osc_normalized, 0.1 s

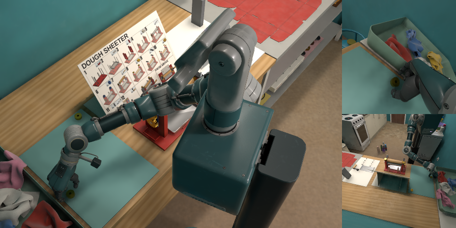R 509 97 34, -1 0 -100, 20 98 0, 30, tips 15 16 124, 15 78 125, 6 44 74, -10 40 66, -21 39 59. Base. Camera -39 460 1220, 25 -55 -80, -91 -41 0

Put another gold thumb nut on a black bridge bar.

[0.001, 0.000, -0.014, -0.012, -0.003, 0.000, 0.37, 0.000, 0.000, 0.000, 0.000, 0.000, 0.000, 0.000, 0.000, 0.000, 0.000, 0.000, 0.000, 0.000, 0.000, 0.000, 0.000, 0.000, 0.000]
